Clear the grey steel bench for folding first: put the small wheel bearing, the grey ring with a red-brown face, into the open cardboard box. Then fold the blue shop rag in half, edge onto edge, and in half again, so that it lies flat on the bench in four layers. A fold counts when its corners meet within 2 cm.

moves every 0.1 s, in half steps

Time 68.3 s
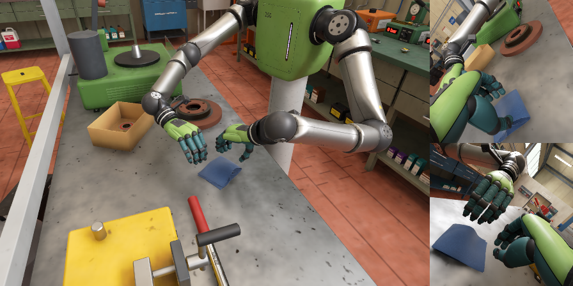C536 R487626406536587465561450439004t515538624i521556626m504556625r488557622l472559610e472587516 L513626411483597517566524429042t515482624i521425625m504424625r487424622l472423609e610611407

L500498497501500502500
L500500500
Rt500499500i500501500m500502500r500501500l500501500
R491490505503500503500t500493500i500507500m500507500r500507500l501506500 L488504502504508502500
R481476511505502506500t500488500i500513500m500512500r500508499l500510500e479474510 L474508501511516507500
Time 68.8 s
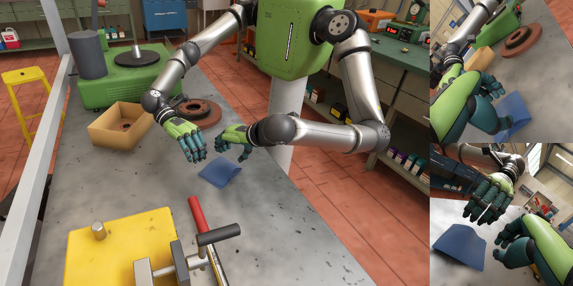C536 R486625406534587466562452438011t515534624i521559625m504560625r488560622l472562610e472587516 L511626411482596521563527427042t515482624i521425625m504424625r487424622l472423609e609611407

R470464514506504508500t500483500i500515500m500512500r500511500l500515500e472462516 L467514499513520510500
R466458518509504508500t500482500i500518500m500513500r500514500l501514500 L473518499511520509500
R460450521512504511500t500481500i500518500m500515501r500517501l499519500 L483526499509516508500
R461450522512504511500t500481500i500519500m500517501r500521500l501516499 L493530495505508503500
R463450521512504511500t500481500i500518500m500518501r500517501l500515497 L499530493
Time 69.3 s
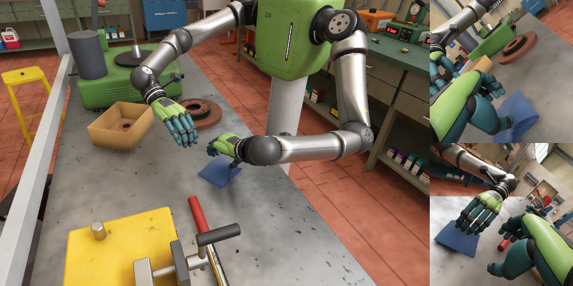C536 R476614411526593472563462432058t515510625i521584626m504580626r488581622l472586610e464575520 L506631411480593531551537423042t515482624i521425625m504424625r487424622l472423609e599613409

R461452519511504509500t500485501i500518500m500520500r500519500l501512495 L501526492500500500500
R466458518509504508500t500484498m500520499r500516500l499514494 L500522494
R470466514508502506500i500507499l499511495 L500522494
R484480509507500505500i500504498r500508499e496472501 L500518497
L500516497
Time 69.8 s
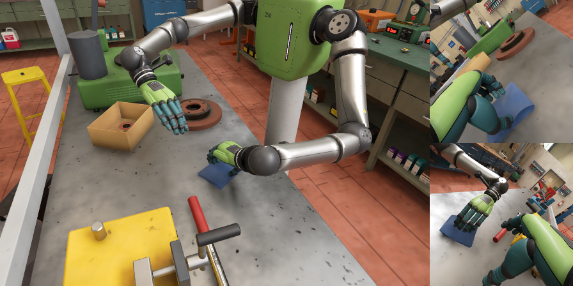C536 R468604416518596479564473428096t515488623i521603625m504606625r487605622l472604603e461565522 L506638409479593531551537423041t515481624i521425625m504424625r487424622l472423609e599614410

Ri500503499m500501500 L502510499
Lt500502501
L498504501
L498498501t500504501
L506486498501498502500
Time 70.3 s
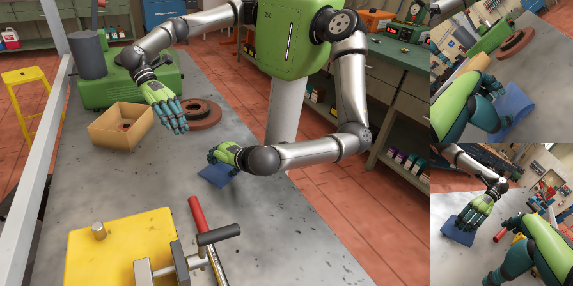C536 R468604416518596480564473428096t515488623i521605624m504606625r487606622l472604602e461565522 L506637409480593531551537423041t515480624i521425625m504424625r487424622l472423609e599614410

L514472491503496503500
L518458485504492502500
L520448480504490502500t500499500
L521448482503490503500t500499500
L518456485501490502500
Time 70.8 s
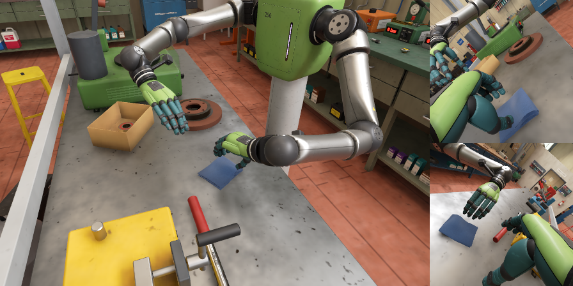C536 R468604416518596480564473428096t515488623i521605624m504606625r487606622l472604602e461565522 L512625405475592531556540428042t515482625i521425625m504424625r487424622l472423609e605612408

L511472491503494500500
L505488496
hold
L500500500
hold
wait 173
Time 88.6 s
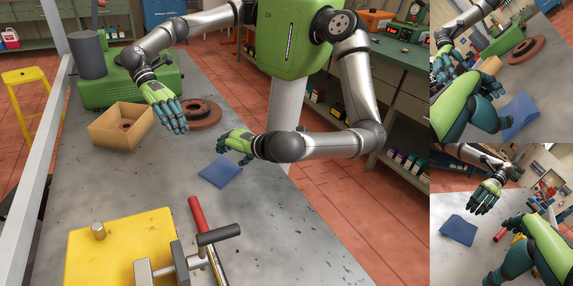C536 R468604416518596480564473428096t515488623i521605624m504606625r487606622l472604602e461565522 L512623404474591532558541429042t515482625i521425625m504424625r487424622l472423609e606611407

L514492491497494497500t500504500i500495500m500496500r500495500l500495500
L529482481492488494500t500510500i500490500m500490500r500490500l500490500
L545474473489484491500t500515500i500485500m500485500r500486500l501488499
L555470466490480488500t500518500i500484500m500483500r500484500l501487497
L558468464488478486500t501516500i500482500m500482500r500486499l500487495
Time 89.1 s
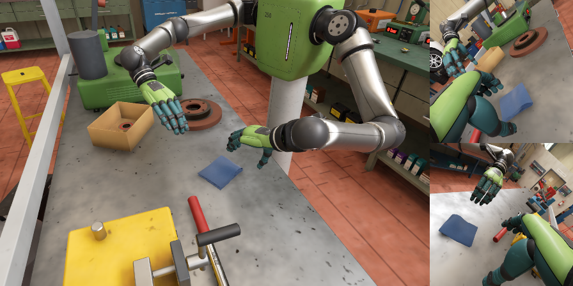C536 R468604416518596480564473428096t515488623i521605624m504606625r487606622l472604602e461565522 L523617397478595521570530435077t515499625i521407625m504407625r487407622l473408608e616606405

L560466463488476486500t500516498m500484500r500483500l500488495
L559466461488476486500r500488500l499491496
L556468464488480486500i500496499l500495497
L545474470491484489500
L533480480494488492500l500498499
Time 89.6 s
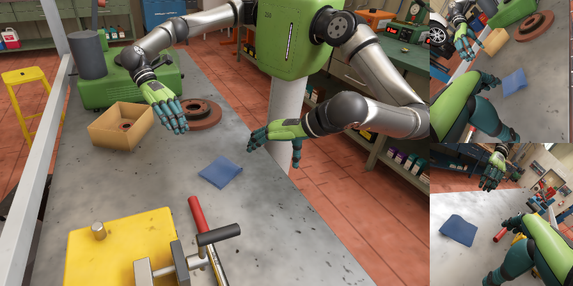C536 R468604416518596480564473428096t515488623i521605624m504606625r487606622l472604602e461565522 L537610388486599509583517447096t515512623i521396625m504394625r487393622l473398604e631596403

L518490490496492495500
hold
hold
hold
hold
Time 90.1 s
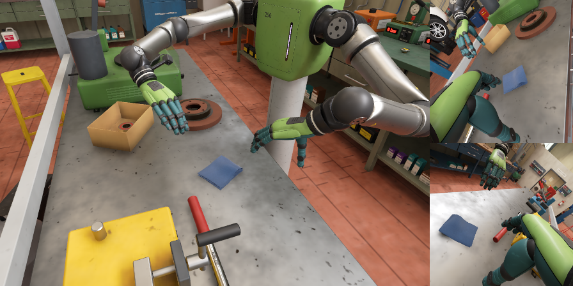C536 R468604416518596480564473428096t515488623i521605624m504606625r487606622l472604602e461565522 L539608387488599507585514450096t515512623i521395625m504394625r487393622l472395602e634594403

hold
hold
hold
hold
hold
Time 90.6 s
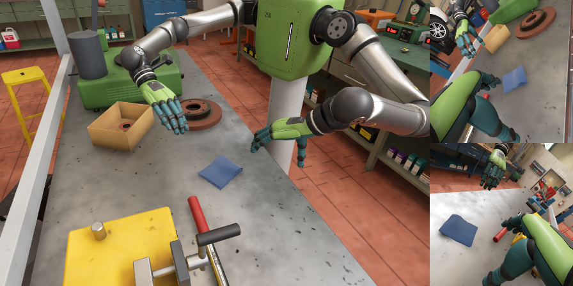C536 R468604416518596480564473428096t515488623i521605624m504606625r487606622l472604602e461565522 L539608387488599507585514449096t515512623i521395625m504394625r487393622l472395602e634594403

done
